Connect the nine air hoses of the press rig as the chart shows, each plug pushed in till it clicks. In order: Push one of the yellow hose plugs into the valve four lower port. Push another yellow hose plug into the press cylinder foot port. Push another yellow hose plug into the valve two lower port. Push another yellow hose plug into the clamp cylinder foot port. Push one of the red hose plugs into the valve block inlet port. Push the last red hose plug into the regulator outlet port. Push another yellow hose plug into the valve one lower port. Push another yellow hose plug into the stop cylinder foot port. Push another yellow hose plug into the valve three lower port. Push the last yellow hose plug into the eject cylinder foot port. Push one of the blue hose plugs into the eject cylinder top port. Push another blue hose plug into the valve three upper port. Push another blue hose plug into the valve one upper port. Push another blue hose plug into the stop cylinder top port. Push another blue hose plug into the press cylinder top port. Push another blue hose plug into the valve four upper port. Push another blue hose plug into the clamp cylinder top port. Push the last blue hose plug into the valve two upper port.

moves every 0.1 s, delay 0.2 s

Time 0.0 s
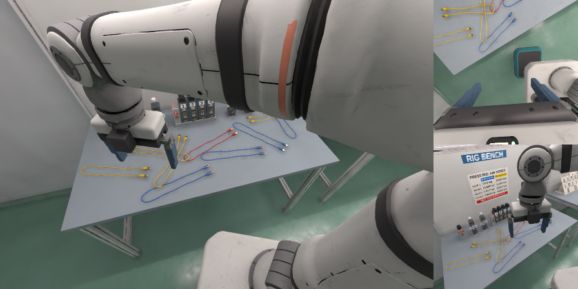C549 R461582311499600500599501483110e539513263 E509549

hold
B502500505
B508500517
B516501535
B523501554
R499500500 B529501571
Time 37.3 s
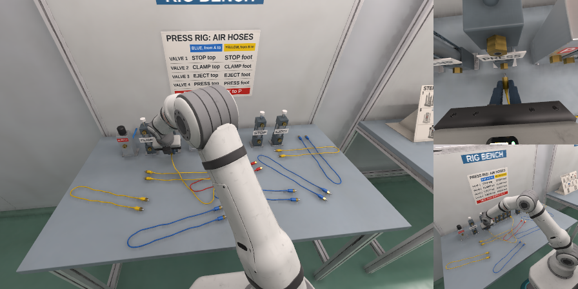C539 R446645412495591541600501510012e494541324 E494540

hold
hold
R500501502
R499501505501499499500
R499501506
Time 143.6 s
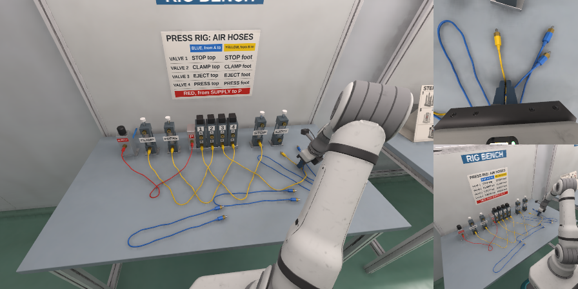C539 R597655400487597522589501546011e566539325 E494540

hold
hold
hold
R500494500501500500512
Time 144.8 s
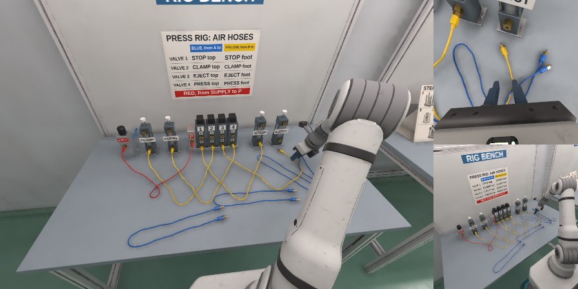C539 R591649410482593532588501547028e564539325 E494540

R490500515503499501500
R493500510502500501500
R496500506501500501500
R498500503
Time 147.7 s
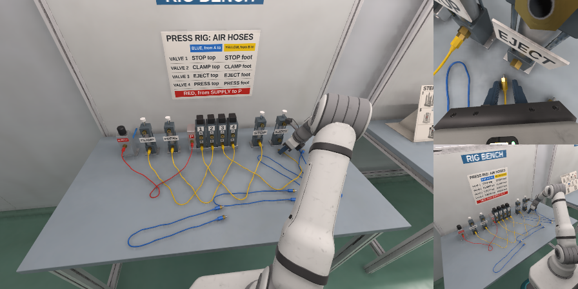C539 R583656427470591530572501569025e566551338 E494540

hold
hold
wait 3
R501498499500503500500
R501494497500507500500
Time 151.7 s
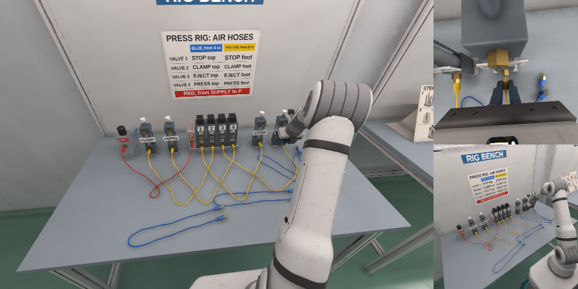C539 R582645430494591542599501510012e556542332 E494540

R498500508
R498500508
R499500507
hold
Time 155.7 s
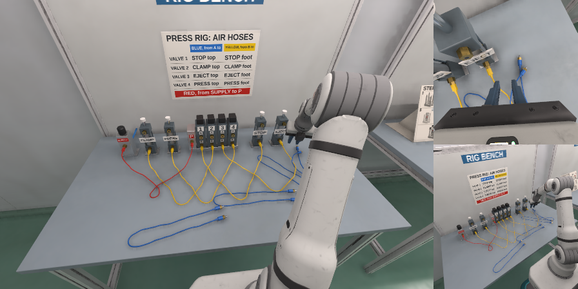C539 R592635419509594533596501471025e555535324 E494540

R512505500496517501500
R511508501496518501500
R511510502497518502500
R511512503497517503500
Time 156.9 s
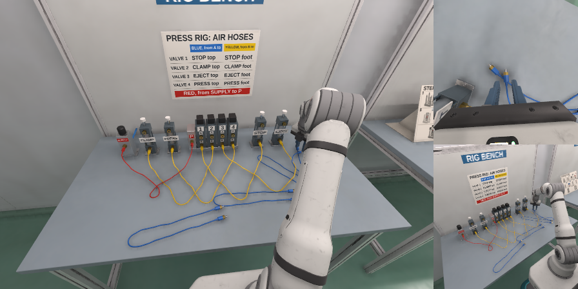C539 R604648421515598511555501417025e562550339 E494540

hold
hold
hold
R500503500500500500496
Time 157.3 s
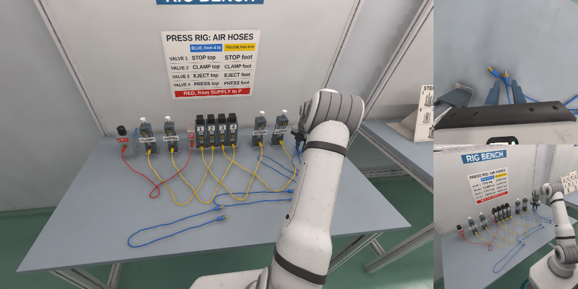C539 R604648422515598511554501416025e562550339 E494540

R501505500499499501500
R502509500
R503512500499499501500
R502512501
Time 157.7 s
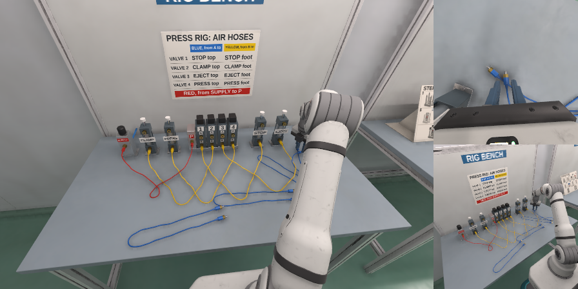C539 R605650422514598510555501416021e563552340 E494540

R501509501500500501500
R500506501500500501500
R501504500
R501503500
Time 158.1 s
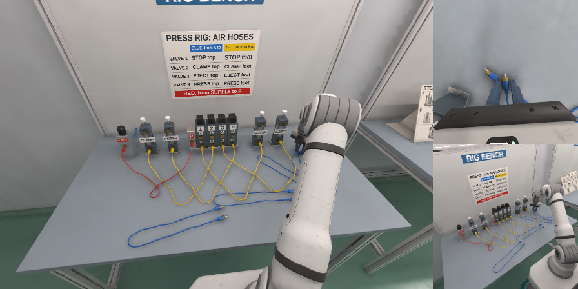C539 R605654422513599510555501416021e564554341 E494540

hold
hold
R500501501499500501479
hold
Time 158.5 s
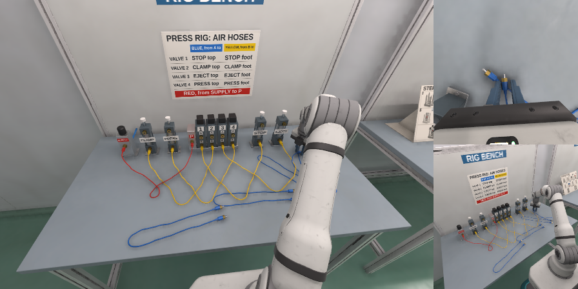C539 R605655422513599510555501416021e564554342 E494540

R501501500
hold
hold
hold
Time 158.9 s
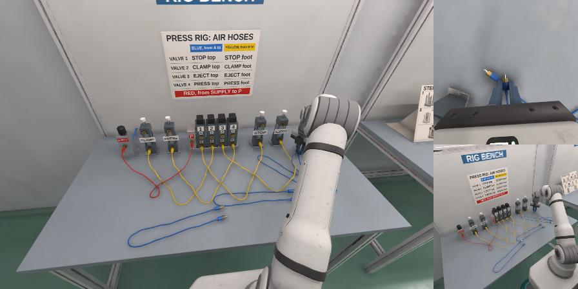C539 R605655423512599509555501417013e564555342 E494540

hold
hold
hold
hold
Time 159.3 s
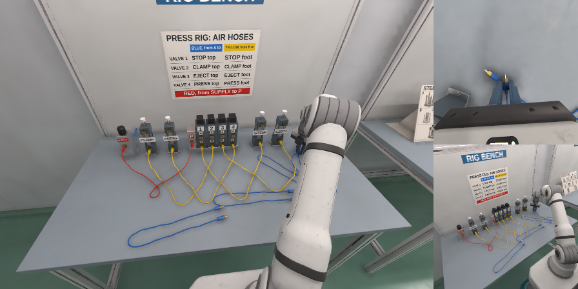C539 R605655423512599509555501417013e564555342 E494540

hold
R500493498500499499500
R499482497501497498500
R498468496502493497500
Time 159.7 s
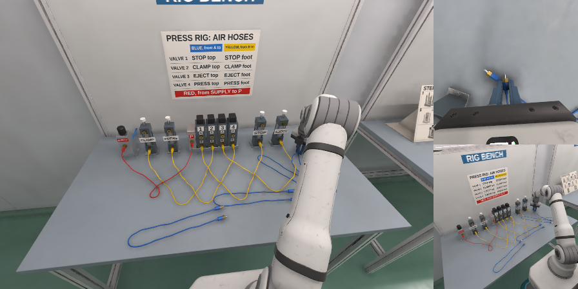C539 R605654422512599509556501417013e564554341 E494540

R496461496503489496500
R494465494503486496500
R492472494504484496500
R491479495504483497500
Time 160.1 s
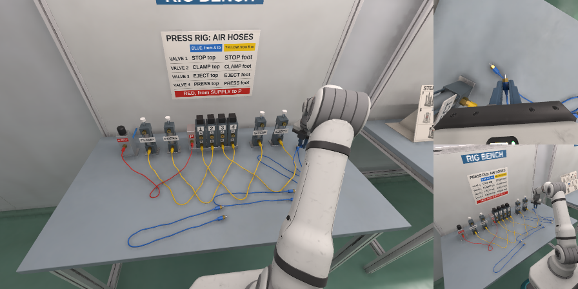C539 R604641421515598515565501424013e561547336 E494540

R489482496503482497500
R488484497503482498500
R488485498503483498500
R488485498504483498500
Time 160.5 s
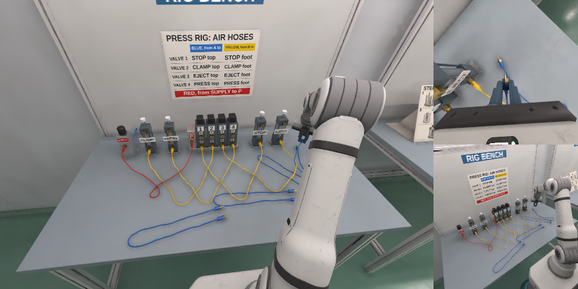C539 R599631419515596525585501447013e557537326 E494540

R487486499504482499500
R486487500504482499500
R486488501504483499500
R484487502504483499500
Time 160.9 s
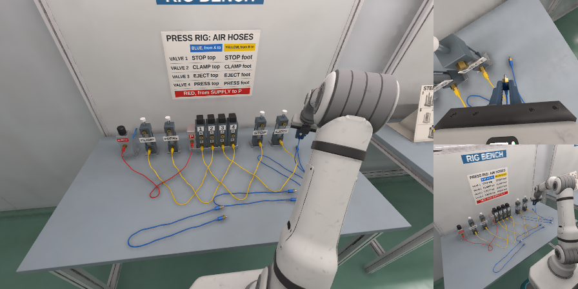C539 R594626419509594534596501471013e554533321 E494540

R483488502504482500500
R482488503504482500500
R482490505504483500500
R485495511502488500500
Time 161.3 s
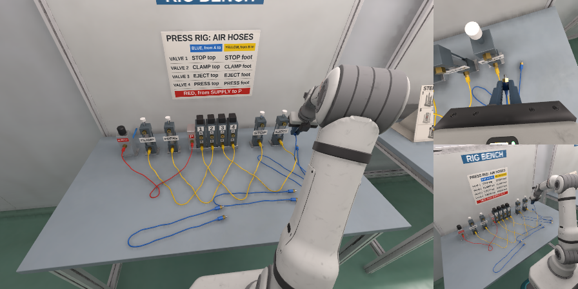C539 R587620420500591541600501497013e552530317 E494540

R490499516501493500500
R495503516
R498504511
R499502506
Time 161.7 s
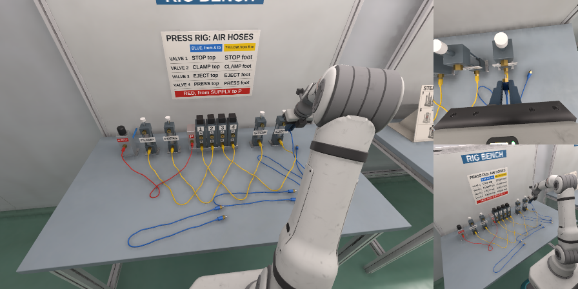C539 R582620426495590542600501510013e552532320 E494540

hold
hold
hold
hold
R501499502500499500500
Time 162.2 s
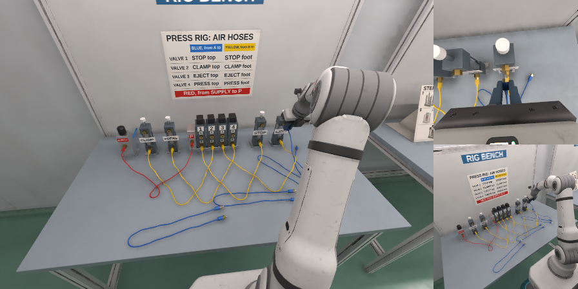C539 R582620427495590543600501509013e552533321 E494540

R501499504
R500500504
R499500503
R500500503
R501501504
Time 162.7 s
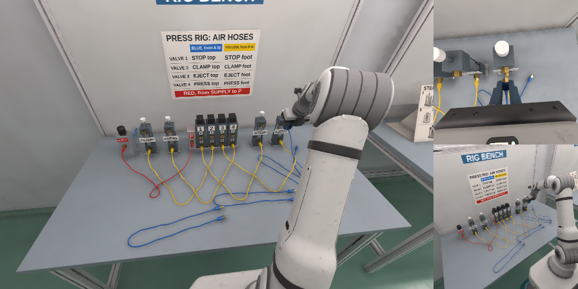C539 R582620429495590542599501510013e553534322 E494540

R499500505
R499500506
hold
hold
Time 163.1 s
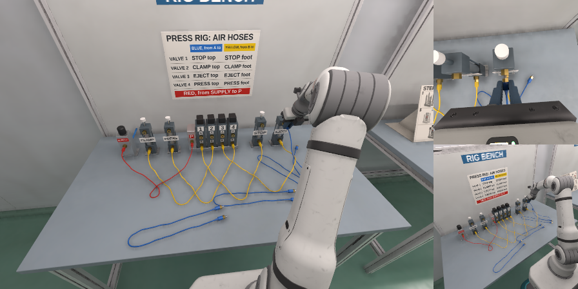C539 R582620430495591542599501510013e553534324 E494540

hold
R499501506
R499501507
R499501508
R499501507
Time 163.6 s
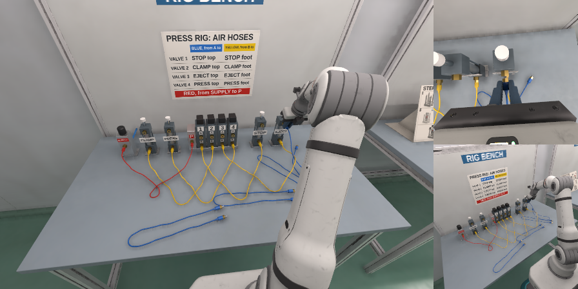C539 R582620431495591542599501510013e553535325 E494540

R499501506
R499501507
hold
hold
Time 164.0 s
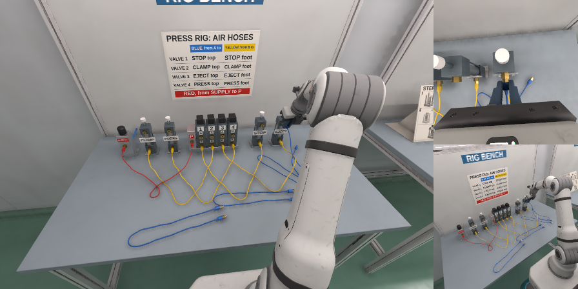C539 R582620432495591541599501510013e553536326 E494540

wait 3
R500501504
R500501501
R500502500
R501502499
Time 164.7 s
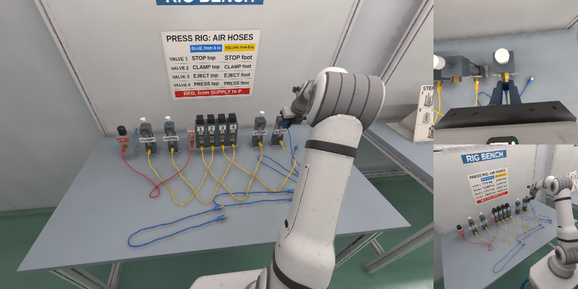C539 R582620432495591542599501511013e553535325 E494540

R501502498
R501502497
hold
hold
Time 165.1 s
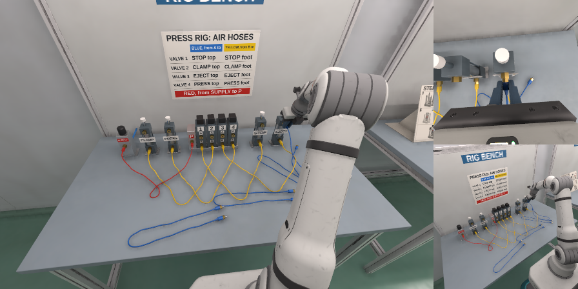C539 R582620431495590543599501510013e553535324 E494540

hold
hold
hold
R501501498
R501502499499500500515
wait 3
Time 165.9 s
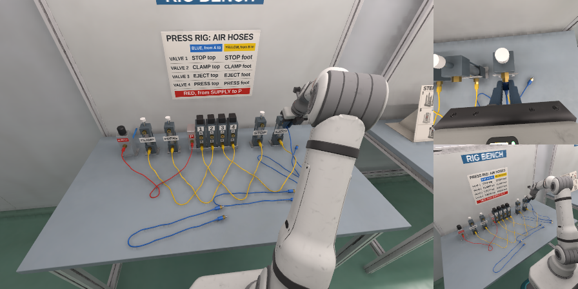C539 R582620432495590543599501511013e553535324 E494540

R500500500
hold
hold
hold
R500490496
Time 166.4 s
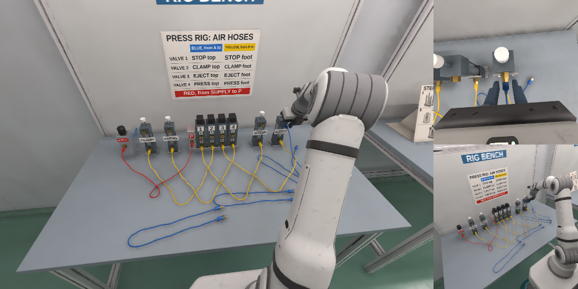C539 R582621431495590543599501510028e553535324 E494540

R502482491500501500500
R511481484500505500500
R521487482499510500500
R530494487499514500500
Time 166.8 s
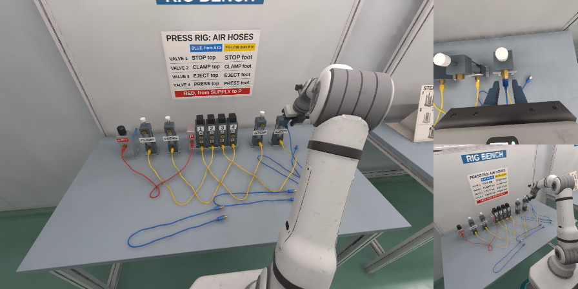C539 R584615428496590543600501507028e553532320 E494540

R535501495499516500500
R533512501499518500500
R528522505500518500500
R523534507500517500500
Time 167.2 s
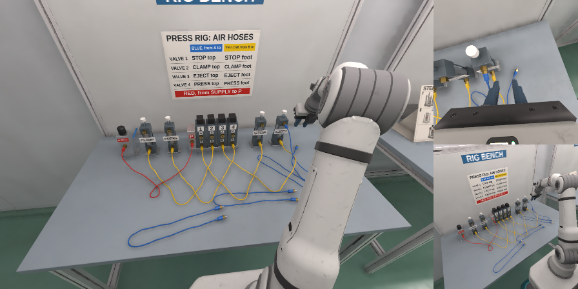C539 R598616424506591541599501484028e556533320 E494540

R518543507500516500500
R510549508500513500500
R502549508500510499500
R499541508500506499500
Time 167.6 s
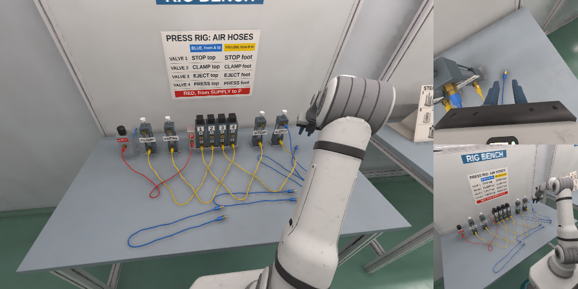C539 R605633427515591539592502461028e560540328 E494540

R498531507500503500500
R499520505501502500500
R499513504
R499506502
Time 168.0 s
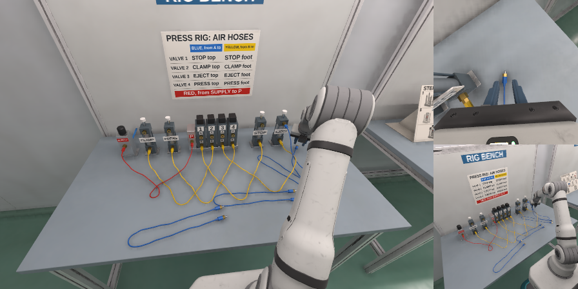C539 R605647430518591538589501455028e561546335 E494540

hold
R500500500
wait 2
R500502501
R501505502
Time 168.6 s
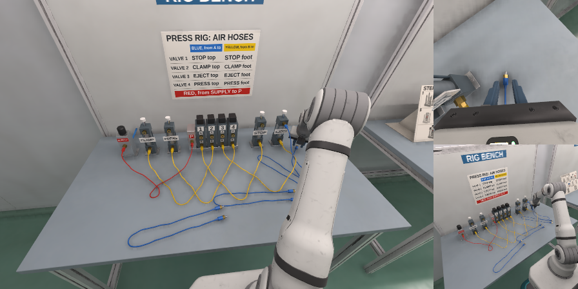C539 R605649431518591538589501455028e561547336 E494540

R501509503500501500500
R501510503
R501510503
R501508503
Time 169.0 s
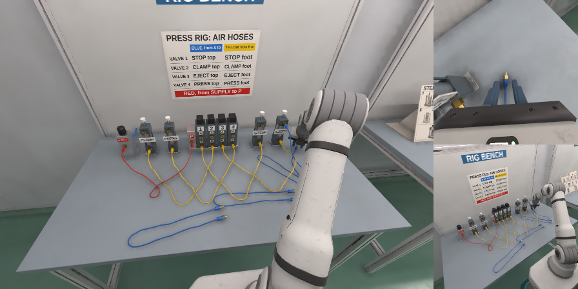C539 R605652432518591538589501454028e562549338 E494540

R501506502500501500500
R501504501
hold
hold
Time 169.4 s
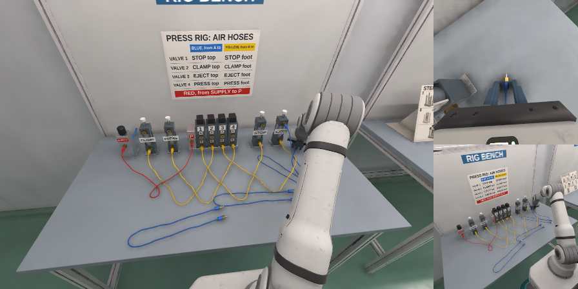C539 R605655433518591538589501454028e563551340 E494540

R500501500500500500472
hold
hold
hold
hold
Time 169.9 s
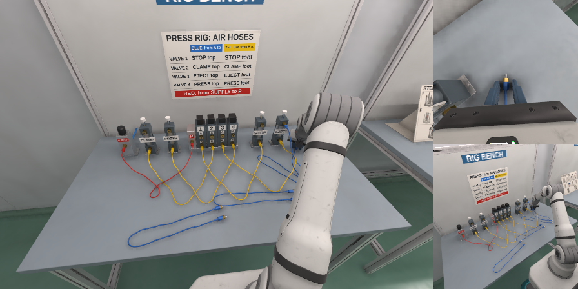C539 R606656433519591538589501454017e563551340 E494540

hold
hold
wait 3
R502492498500498500500
R503482495500497500500
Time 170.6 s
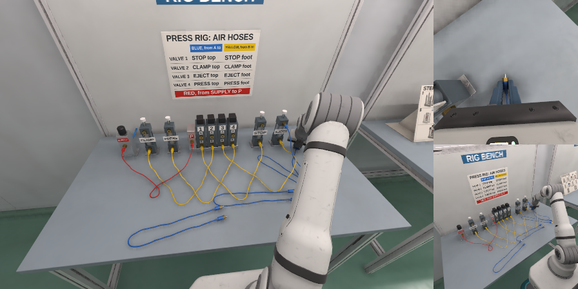C539 R606656433519591538589501454012e563551340 E494540

R505468491500494500500
R504459487500492500500
R500456482500490500500
R495457477500489500500
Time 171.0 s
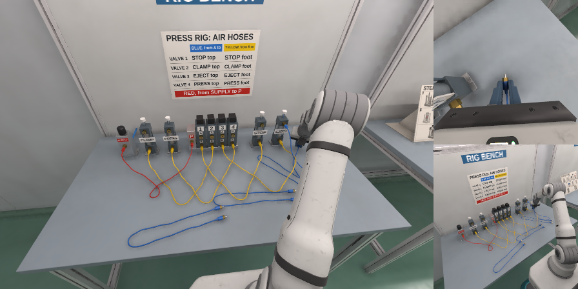C539 R607646430516591539592501460012e562545333 E494540

R494461474499488500500
R492465473499486501500
R485468473500485501500
R476470473500485500500
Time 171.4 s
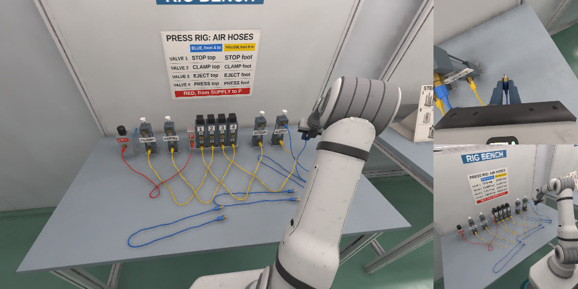C539 R605628421509591541597501476012e559534320 E494540

R466477477500486500500
R459486482499488500500
R456494488499491500500
R454498492500493500500
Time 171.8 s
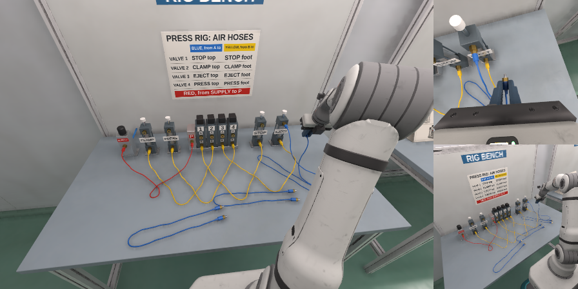C539 R593617410500590543600501497012e552526308 E494540

R453500495500495501500
R453501496500496501500
R452503497500497500500
R452504498500498500500
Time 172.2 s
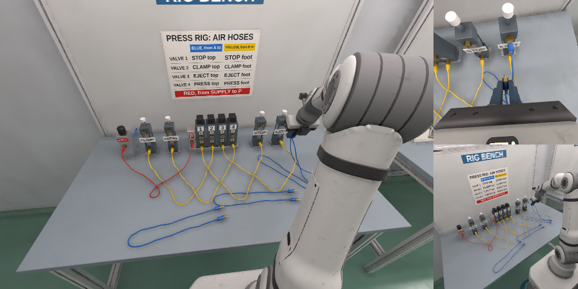C539 R573616407496591542600501507012e544522303 E494540

R454505500
R458507501
R464508503499499501500
R471507504
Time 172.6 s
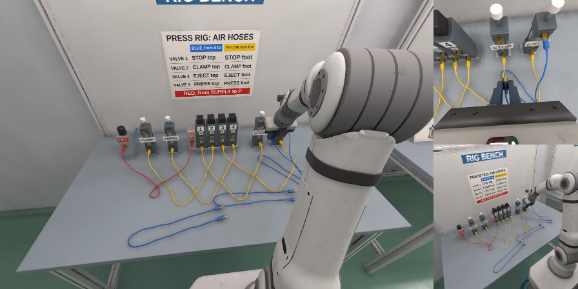C539 R553618406496591542600501509012e538521301 E494540

R480506503499500500500
R487504501
hold
R498500500
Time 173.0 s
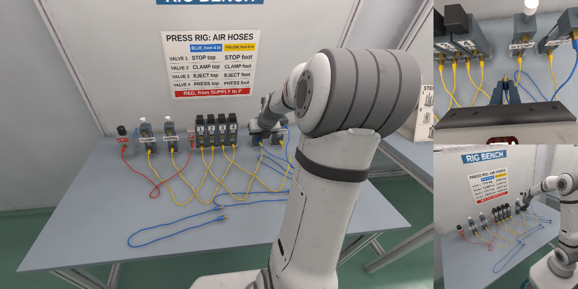C539 R542621408495591541600501510012e536522303 E494540

hold
hold
hold
R494501501
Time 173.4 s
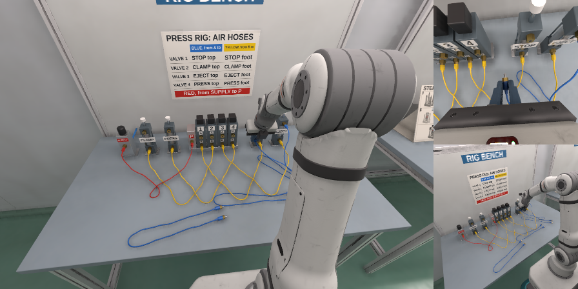C539 R541622408495591541600501509012e535522303 E494540

R486502502
R476505503
R469507504
R466508505
